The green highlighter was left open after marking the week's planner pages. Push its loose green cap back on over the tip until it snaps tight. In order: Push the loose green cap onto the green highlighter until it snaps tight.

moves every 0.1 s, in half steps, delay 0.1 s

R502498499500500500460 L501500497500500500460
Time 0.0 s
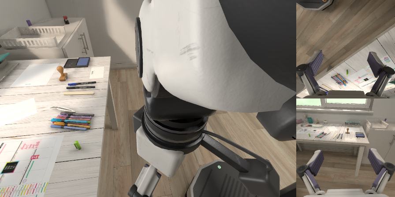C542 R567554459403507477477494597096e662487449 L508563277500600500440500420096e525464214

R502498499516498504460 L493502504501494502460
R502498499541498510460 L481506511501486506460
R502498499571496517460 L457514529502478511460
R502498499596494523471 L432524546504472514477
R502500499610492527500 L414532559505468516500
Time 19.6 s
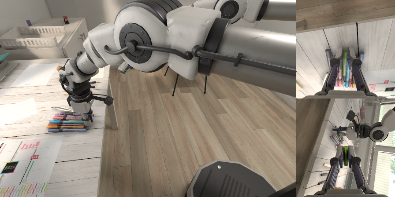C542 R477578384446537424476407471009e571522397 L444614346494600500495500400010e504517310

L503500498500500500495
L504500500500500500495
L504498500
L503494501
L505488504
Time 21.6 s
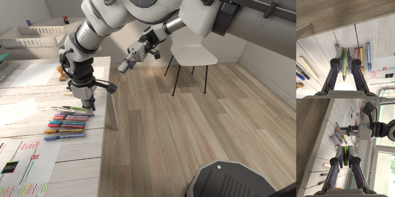C542 R477578384446537424476407471009e571521397 L450598348493600502482501402009e507499311

L601460490501538502500
L604462490501538502500
L604464490501538502500
L605464492501536502500
L605466495501538502500
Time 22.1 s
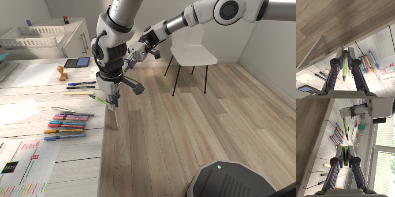C542 R477578384446537424476407471009e571522397 L474589345490599507452501412009e518475311

L601468497503538501500
L597470502503538501500
L585472509503538501500
L572474515503536501500
L549480522502532499500
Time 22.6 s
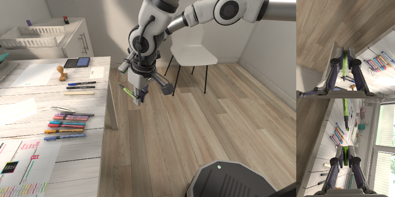C542 R477577384446537424476407471009e571522397 L497582345490599511427500431009e535461317

L524484528502526499500
L500490531502516499500
L489494528
L487496522
L492496514
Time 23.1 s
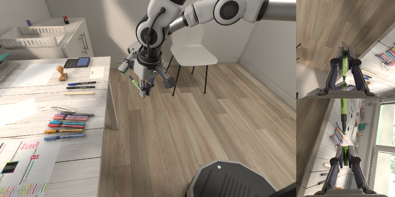C542 R477578384446537424476407471009e571522397 L499579351492599513418501443009e542460321

hold
hold
hold
L497502507505500504500
L492504514508500505500
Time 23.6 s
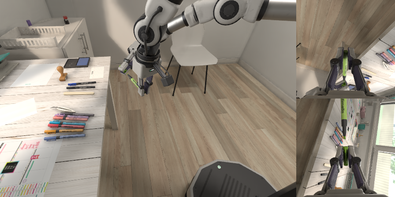C542 R477577384446537424476407471009e571522397 L498579353492599513418501443009e542461321

L489502516
L489498516504500502500
L489496516
L490496518
L489494521
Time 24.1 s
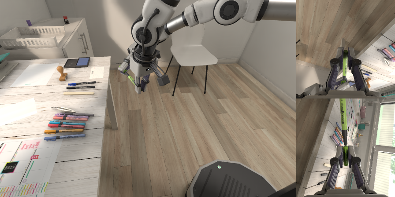C542 R477578384446537424476407471009e571522397 L495580357490598517418501443009e540462322

L489496521
L488496519
L491496515
L493496511
L496496509
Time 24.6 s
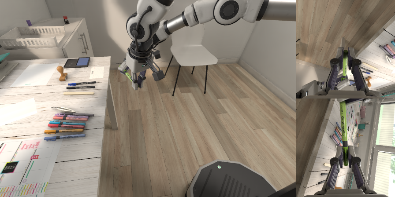C542 R477577385446537424476407471009e572522397 L492579361490598516418501443009e539464323

hold
L497496507
hold
hold
L498498504
L500498500
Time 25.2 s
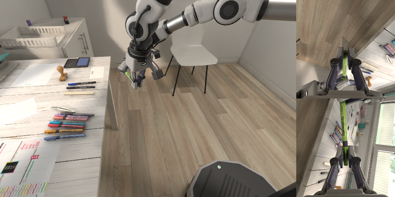C542 R477577385446537425476407471009e572522397 L492579362490598516418501443009e539465323

L506500494501500502500
L508498490
L507498493
hold
hold
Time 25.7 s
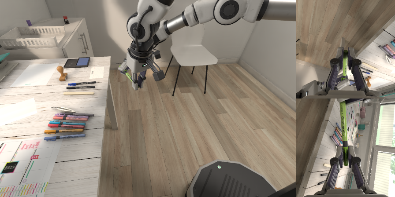C542 R477577384446537424477407471009e571522397 L493579361490598517418501443009e539464323

R504498500500500500521
hold
R503498498
hold
R505496501
R514490512
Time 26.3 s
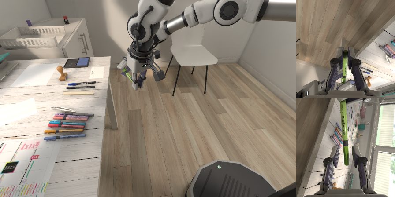C542 R477578384447537424476407471030e571522397 L493579361490598517418501443009e540464323

R527482528 L501500497
R538474543 L495504484499494498500
R542470549 L487510471499484498500
R539472549 L467516461498472497500
R533478539 L449520459495466496500
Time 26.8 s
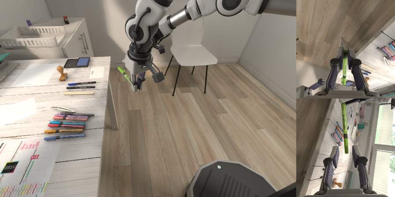C542 R482574392446537424477407472030e574514402 L491580358490598516420502440009e537464321

R521488522 L433524463495462496500
R510494508 L426524470495460496500
L424526476496460498500
L423528477496460498500
L423532481496460498500
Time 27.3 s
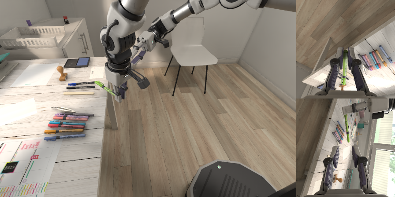C542 R486571397446537424476407471030e576511405 L476586350491599510442503418009e522472314

L422536484495460496500
L424542488495460496500
L425550489496460498500
L434562491496460498500
L442572493496462498500
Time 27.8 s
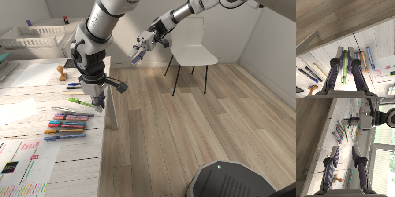C542 R486571397446537424476407471030e576511405 L457596347493600504473502404009e510489310

L463570497497470499500
L481560500500480500500
L496544500
L502528499
L504516500
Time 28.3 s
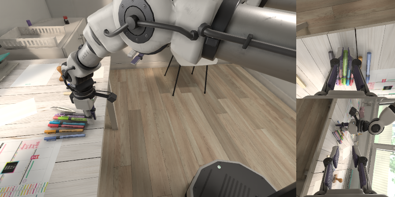C542 R486571397446537424476407471030e576510405 L447612346495600500494500400009e505510311

L503508501
hold
hold
L503500498499500498500
hold
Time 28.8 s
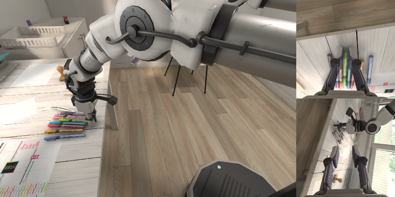C542 R486571397446537424476407471030e576511405 L447614346494600501494500400009e505512311

hold
L504498500
hold
R502498499
hold
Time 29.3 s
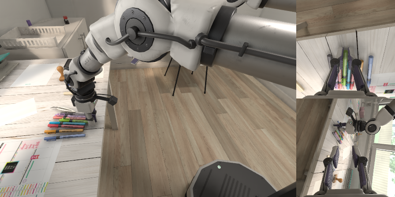C542 R486571397446537424476407471030e576511405 L448614346495600500494500400009e505513311

hold
hold
L502496499500500500514
L502496499500500500510
hold
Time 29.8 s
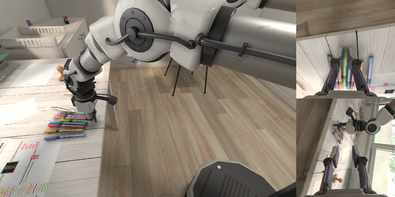C542 R486571397446537424476407471030e576511405 L447614346495600500494500400013e504513311

hold
L504490500
L504474500
L499458494500500504500
L491448482500500512500
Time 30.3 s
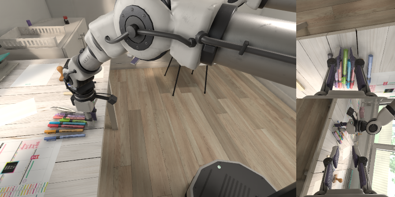C542 R486571397447537424476407471030e576511405 L448612346495600500494500400020e505511311

L476446465500500519500
L462450446502500522500
L450464430502500522500
L445478421501498521500
L442496421498498520500
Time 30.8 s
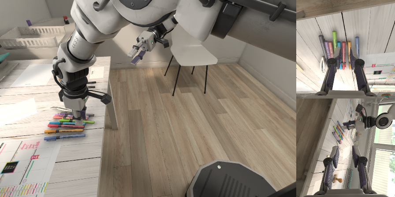C542 R486571397447537424476407471030e576511405 L440601337481598502494501400020e503497304

R504498500 L442512425499498522500
L449530435500500519500
L462542453
L476544472
L490538487
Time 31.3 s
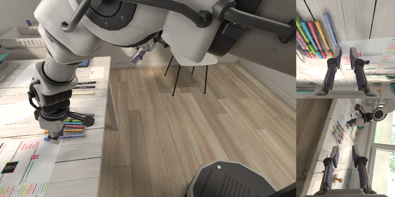C542 R486571397446537424476407471030e576511405 L427606320468595502495501400020e498500293

L498528497
L503518501
L503510501
hold
hold
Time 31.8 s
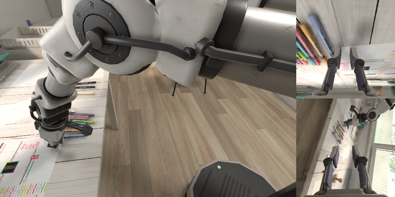C542 R486571397446537424476407471030e576511405 L425613319468595502495500400020e497507294

hold
L504496510
L505496520
L506496525
L506496525
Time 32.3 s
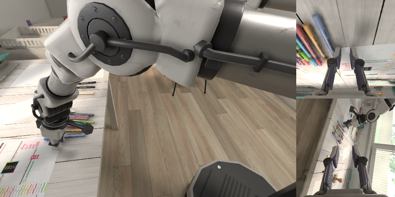C542 R486571397447537424476407471030e576511405 L425613321467595502495500400020e497508295

L504496521
L505498520
L505498516
L504498514
L504496510
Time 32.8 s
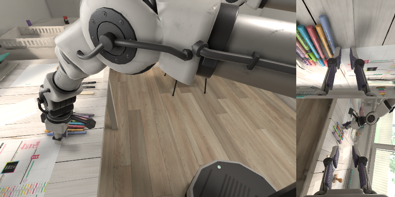C542 R486571397446537424476407471030e576511405 L425613326467595502495500400020e498510298

hold
L503488498
L504476495
L506456494
L512438497
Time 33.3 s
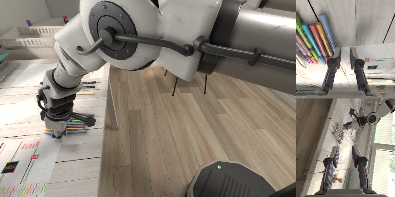C542 R486571397447537424476407471030e576511405 L426611326467595502495500400020e498509299

L524422497
L536416497
L544422495
L544436495
L539452495
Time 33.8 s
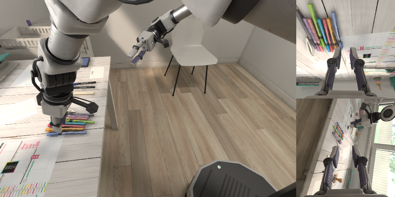C542 R486571397447537424476407471030e576511405 L432593326467594502495501400020e501490296

L533466496
L522480498
hold
hold
hold
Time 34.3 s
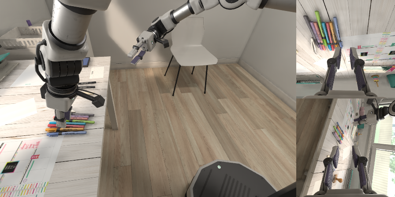C542 R486571397447537424476407471030e576511405 L437587325467594502495500400020e505481294

hold
hold
hold
hold
hold
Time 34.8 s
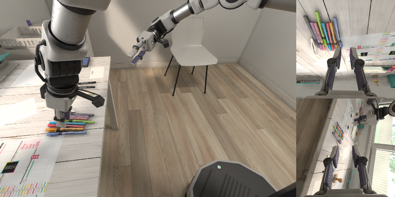C542 R486571397447537424476407471030e576511405 L437587325467595502495500400020e505481294

hold
hold
hold
hold
hold
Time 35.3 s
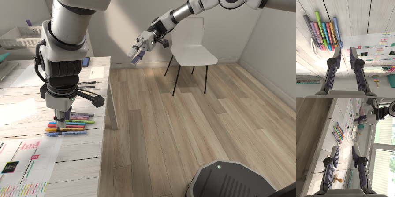C542 R486571397447537424476407471030e576511405 L437587325467595502495500400020e505481294

done
